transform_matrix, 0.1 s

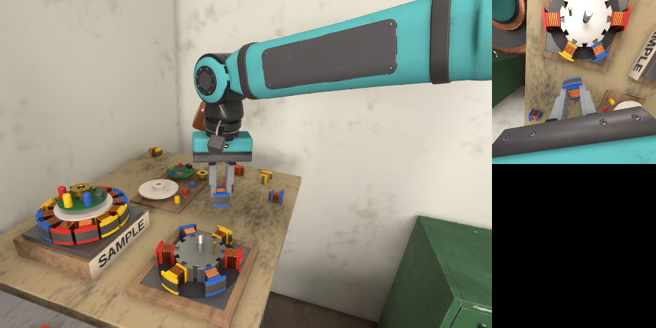R 531 -45 110, 0 0 -100, 71 70 0, 20. Base. Camera 215 364 408, 49 -77 -42, -83 -56 6
matrix: -0.702 0.712 0.003 0.531 0.712 0.702 -0.003 -0.045 -0.004 -0.001 -1.000 0.110; gripper: 0.020
base: 0.000 0.000 0.000

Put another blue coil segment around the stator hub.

matrix: -0.835 0.551 0.002 0.496 0.551 0.835 -0.003 -0.032 -0.004 -0.001 -1.000 0.112; gripper: 0.000
